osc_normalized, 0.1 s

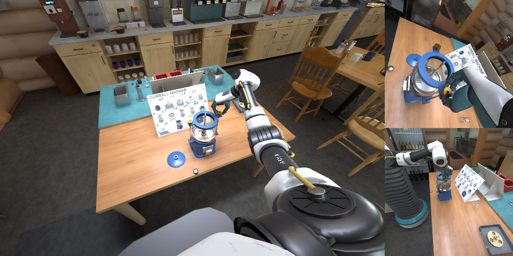R 552 -432 291, 0 0 -100, 63 77 0, 18, tips 16 30 124, 25 64 125, 6 63 124, -10 43 56, -22 42 51. Base. Head -25 48. Camera 63 -38 839, 61 -28 -74, -42 -91 0

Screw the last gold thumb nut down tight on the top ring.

[0.003, 0.000, -0.004, 0.001, 0.001, -0.249, 0.92, 0.000, 0.000, 0.000, -0.007, -0.006, 0.000, 0.000, 0.000, 0.000, 0.000, 0.000, 0.000, 0.000, 0.000, 0.000, 0.000, 0.000, 0.000, 0.000, 0.000]
